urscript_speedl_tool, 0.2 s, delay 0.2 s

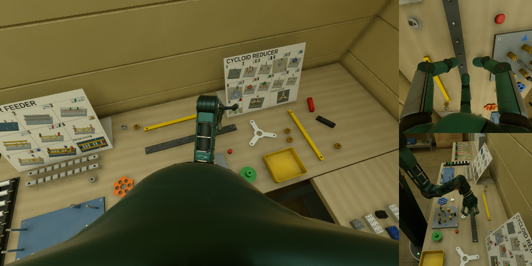R 50 674 401, -1 100 -1, -35 -1 -94, 34, tips 0 -26 152, 22 13 153, -22 13 152. Base. Camera 792, 0 88 48, 100 0 0

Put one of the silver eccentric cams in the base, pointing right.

speedl(in_tool([-0.043, -0.246, 0.011, -0.01, -0.01, 0.04]), a=5)
rq_move(195)
set_thumb([0.000, 0.000, 0.000])
set_index([0.000, 0.000, 0.000])
set_middle([0.000, 0.000, 0.000])
set_base([0.000, 0.000, 0.00])
